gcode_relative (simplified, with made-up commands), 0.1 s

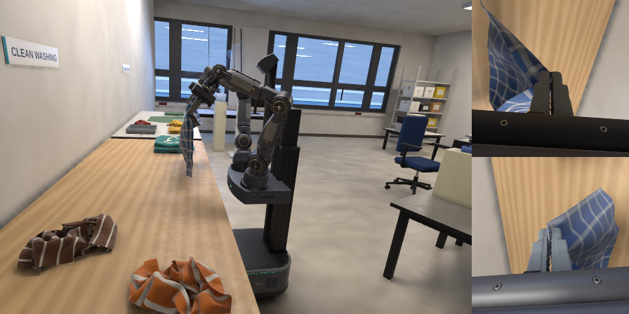R 424 -196 1173, 56 -12 -82, -83 -4 -56, 3. L 423 199 1169, 56 -12 -82, 83 3 56, 2. Base. Camera 478 1474 1318, -21 -94 -28, -98 20 7

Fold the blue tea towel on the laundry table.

T1 G91 G1 X0.0 Y0.0 Z0.0 A0.0 B0.0 C0.0 S1.0
T2 G91 G1 X0.0 Y0.0 Z0.0 A0.0 B0.0 C0.0 S0.0
